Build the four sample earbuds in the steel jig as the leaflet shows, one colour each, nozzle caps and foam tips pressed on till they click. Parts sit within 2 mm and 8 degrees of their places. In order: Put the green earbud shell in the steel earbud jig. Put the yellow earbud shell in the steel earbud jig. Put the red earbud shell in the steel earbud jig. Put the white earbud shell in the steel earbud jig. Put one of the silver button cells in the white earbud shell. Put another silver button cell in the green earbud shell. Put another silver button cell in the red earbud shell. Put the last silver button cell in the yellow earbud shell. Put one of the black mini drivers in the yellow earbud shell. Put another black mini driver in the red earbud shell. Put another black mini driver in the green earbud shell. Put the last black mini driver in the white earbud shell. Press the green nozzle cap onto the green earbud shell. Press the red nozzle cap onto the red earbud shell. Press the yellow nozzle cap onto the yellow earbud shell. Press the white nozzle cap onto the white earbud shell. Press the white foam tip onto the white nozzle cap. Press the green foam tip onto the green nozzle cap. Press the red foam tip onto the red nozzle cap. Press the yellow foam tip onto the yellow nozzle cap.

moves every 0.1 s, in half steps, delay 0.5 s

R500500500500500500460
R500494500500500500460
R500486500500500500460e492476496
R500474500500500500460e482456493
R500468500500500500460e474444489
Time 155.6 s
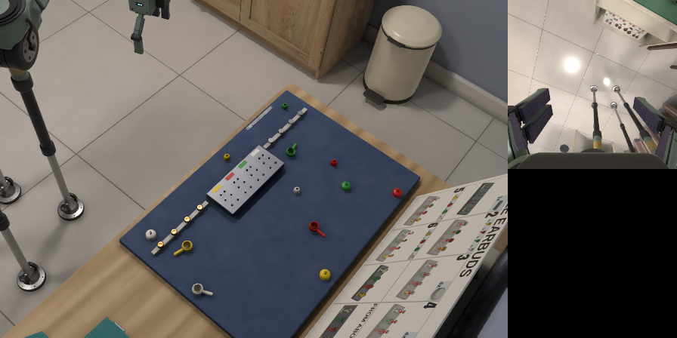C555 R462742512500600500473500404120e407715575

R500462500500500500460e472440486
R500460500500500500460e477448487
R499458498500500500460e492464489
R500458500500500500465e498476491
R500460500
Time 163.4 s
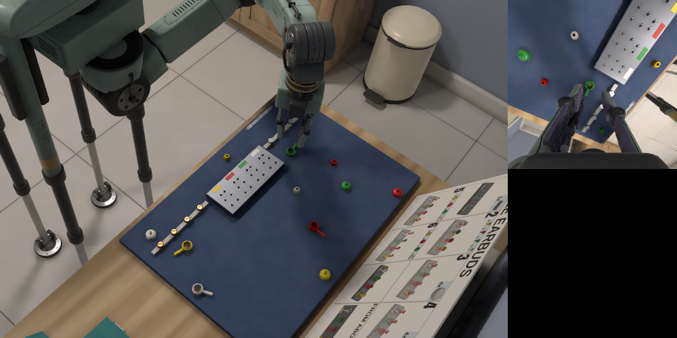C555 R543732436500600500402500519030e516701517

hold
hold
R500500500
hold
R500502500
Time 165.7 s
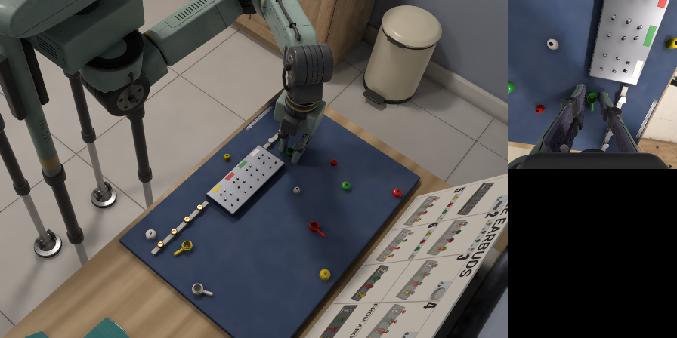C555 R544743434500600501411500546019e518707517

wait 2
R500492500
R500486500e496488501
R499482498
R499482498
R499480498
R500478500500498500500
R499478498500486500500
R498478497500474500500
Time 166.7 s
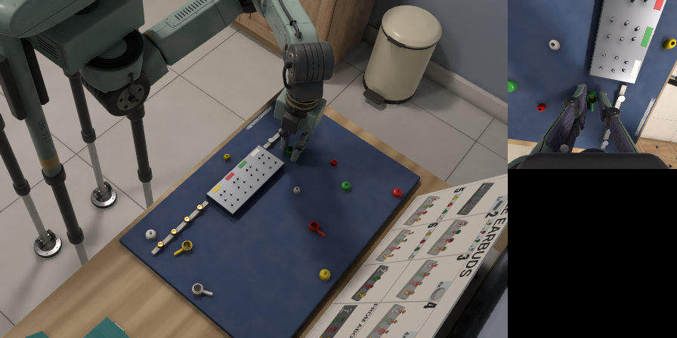C555 R544741434500600501411500546018e518706517

R495480494500468500500e488472497
R491480492500466500500e485468497
R488482491500462500500e486470495
R487484487497462500500e489472496
R485488484498462501500e495482494
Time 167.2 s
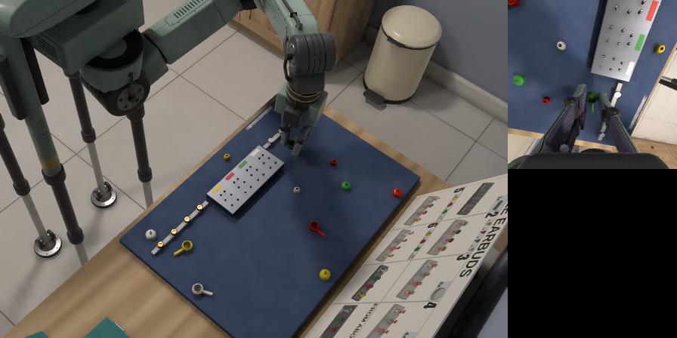C555 R544736434500600500409500541018e518703516

R482490484500462500500e509500488
R481494482500462500500
R481496479500462500500
R478498479500460500500e509498485
R477500477498460501500e512504486
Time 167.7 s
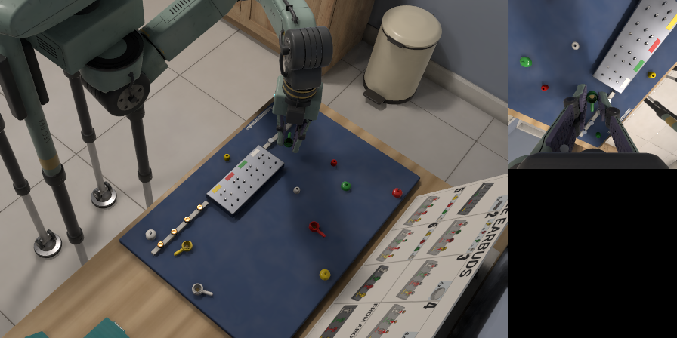C555 R541731431500600500400500509018e515695515

R477504477498460501500e506494488
R478504479500462500500e496480488
R478504479500464500500e503492488
R480506480498464501500e510506487
R481508482498466501500e509504488
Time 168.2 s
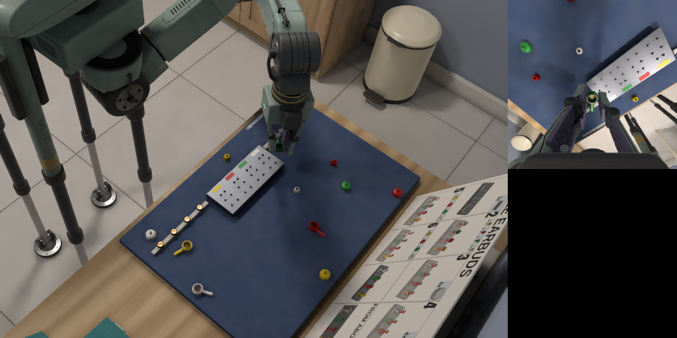C555 R536729426500600500403500474018e516693511

R482510484500468500500e510504487
R485510484500470500500e515510486
R486512485500470500500e511508489
R490512490500474500500e501498494
R492512493500480500500e496492498
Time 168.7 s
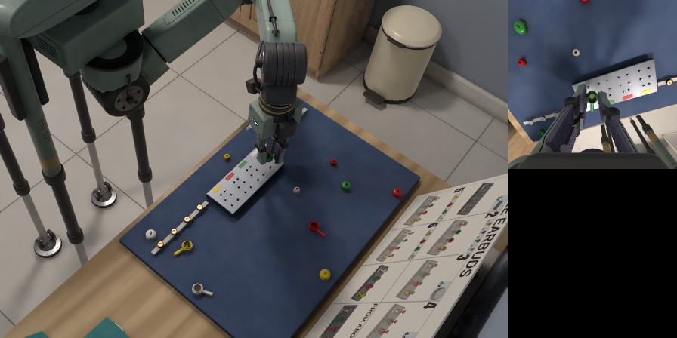C555 R530731421500600499417500444018e517692508

R496512495498488501500
R498510497
R499506498
R500502500
hold
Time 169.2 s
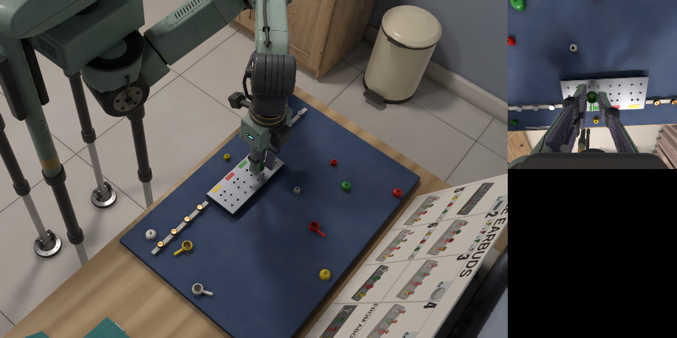C555 R527734417500600500434500425018e519693505

R500500500502500499500
R500500500
hold
hold
R500502500
R500504500
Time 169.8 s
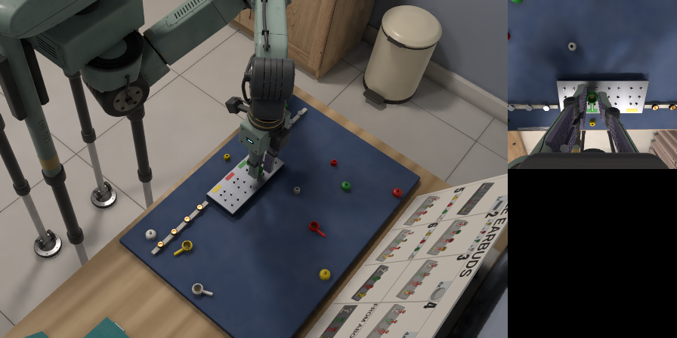C555 R526735417500600499437499422018e519693505

R500508500
R501508502
R501508502500498500500
R500508500
R500508500
R500508500
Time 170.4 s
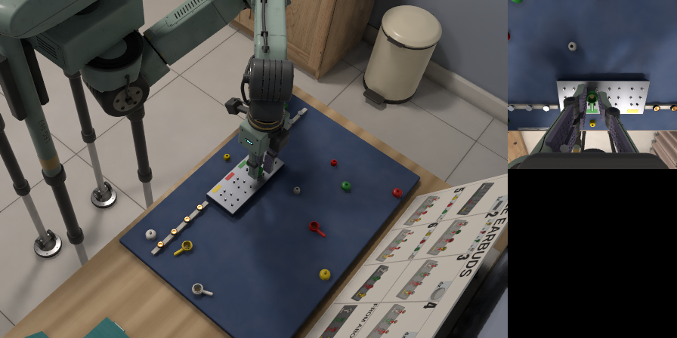C555 R526736417500600500437500422018e519693505

hold
R500500500
hold
hold
hold
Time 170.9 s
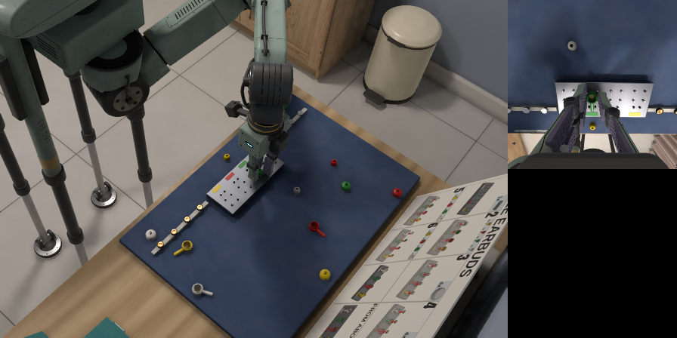C555 R526738417500600500438500422018e520694506

hold
hold
hold
hold
hold
R498502501
hold
hold
R500500500
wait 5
R500500500500500500514
R500500500500500500509
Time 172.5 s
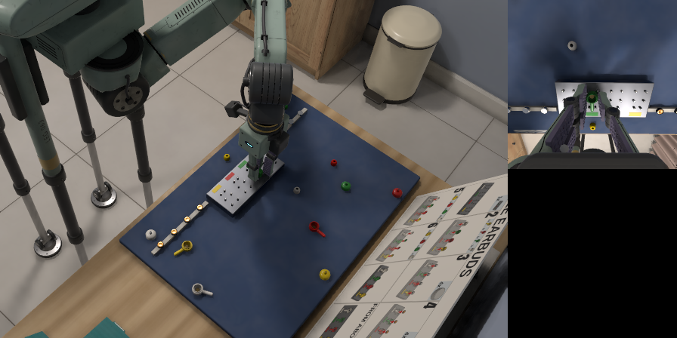C555 R526738417500600500438500422018e520694506

hold
hold
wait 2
R499494498
R497486500
R497482500
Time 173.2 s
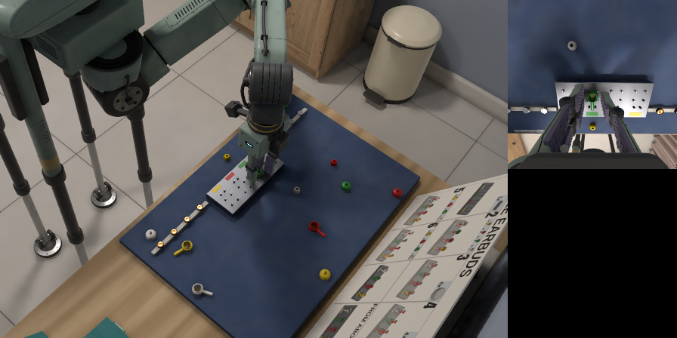C555 R526738417500600500438500422027e520694506

R499482498
R498480494
R494480492500498500500
R490482487500486500500e506496485
R486484483500476500500e511502479
R482486476500468500500e509494475
R478488472500466500500e509490473
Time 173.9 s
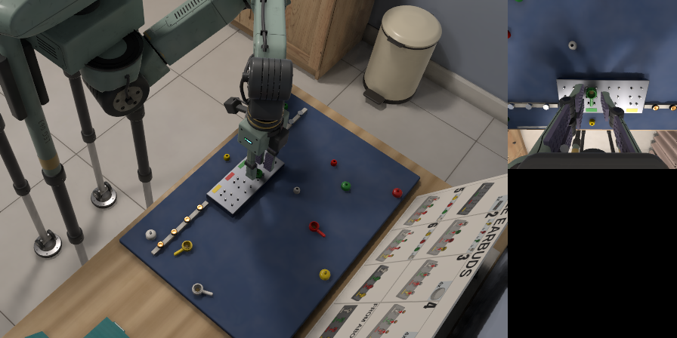C555 R526735417500600500438500422027e519693505

R474492470500464500500e513496467
R470494465500462500500e518502461
R469496461498462501500e518504458
R468496459498462501500e518502455
R465500459500462500500e517502454
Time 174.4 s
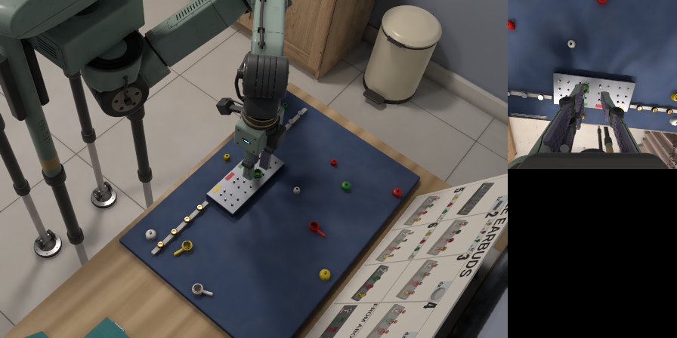C555 R523730413500600500450500413027e521691501

R465500459500462500500e516502449
R464502457500462500500e514504449
R464504457498462501500e514504446
R463506455498462501500e513506445
R466506456500462500500e513508445
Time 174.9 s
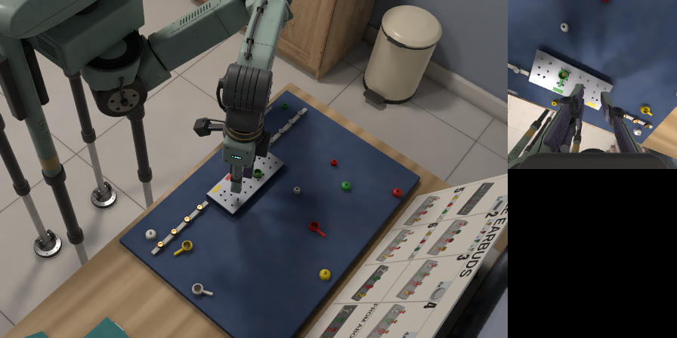C555 R515729404500600500481500402027e525691491

R465508459500464500500e510508444
R467508460500464500500e502498453
R470510465498466501500e501500459
R471512466498468501500e505508458
R475514468498470501500e503504465
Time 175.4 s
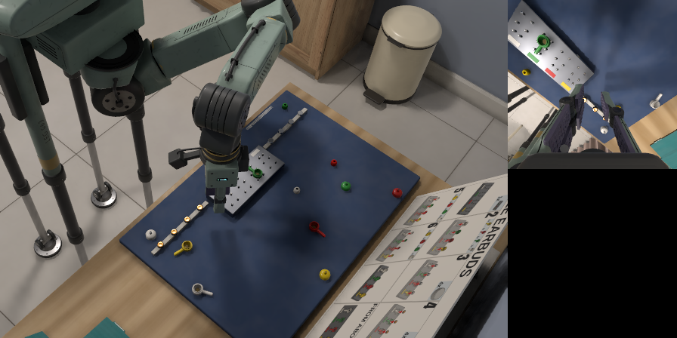C555 R506729393500600500515500401027e528691477

R478516472500472500500
R481516479500476500500
R485514484500480500500
R490518487
R495516494498496501500
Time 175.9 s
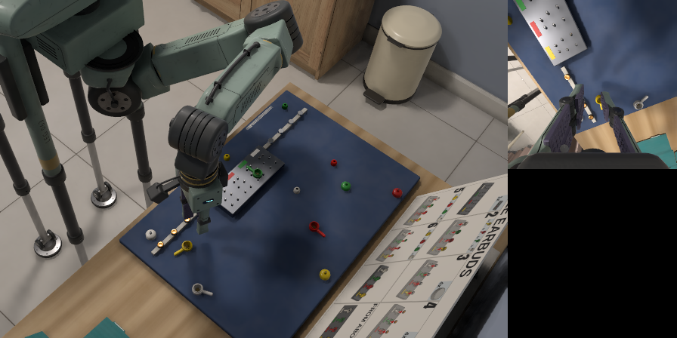C555 R498732383500600500545500411027e530692464

R498510497
R500504500
hold
hold
R502504499
